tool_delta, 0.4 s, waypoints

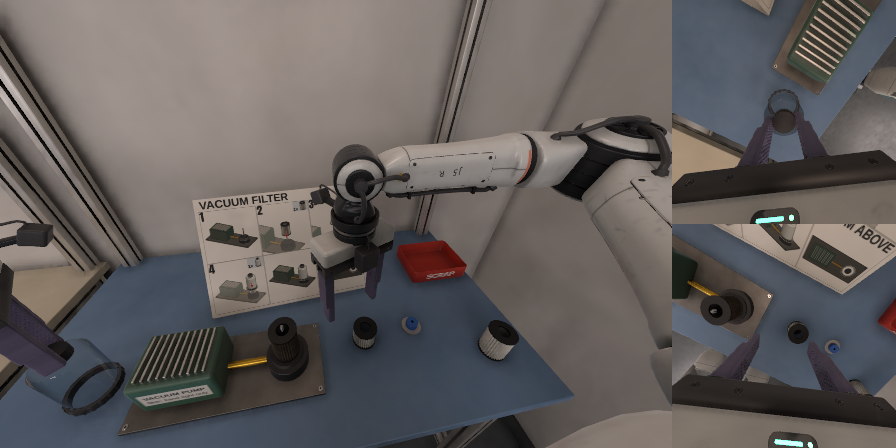R 29 365 276, 1 100 0, 86 -1 52, 85. L -451 366 179, 0 100 0, 74 0 -67, 39. Base. Camera 521, 0 56 83, 100 0 0

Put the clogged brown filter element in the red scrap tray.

R534380507501501477500 L500500500500500500461
